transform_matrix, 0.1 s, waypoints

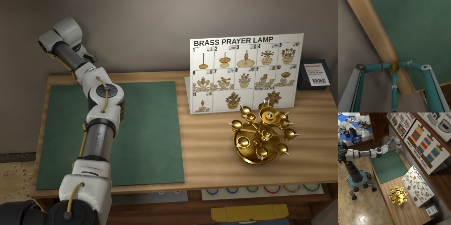R 784 -101 35, 14 2 -99, -54 84 -6, 25, tips 0 -19 199, 16 10 199, -16 9 199. Base. Camera -172 -360 1183, 55 -6 -83, -7 -100 3
matrix: -0.828 -0.544 0.139 0.784 -0.547 0.837 0.017 -0.101 -0.125 -0.062 -0.990 0.035; gripper: 0.025; thumb: 0.000 -0.019 0.199; index: 0.016 0.010 0.199; middle: -0.016 0.009 0.199
base: 0.000 0.000 0.000

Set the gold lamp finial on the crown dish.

matrix: -0.828 -0.544 0.140 0.784 -0.547 0.837 0.017 -0.101 -0.126 -0.062 -0.990 0.061; gripper: 0.010; thumb: 0.000 -0.007 0.196; index: 0.002 0.001 0.194; middle: -0.002 0.000 0.193
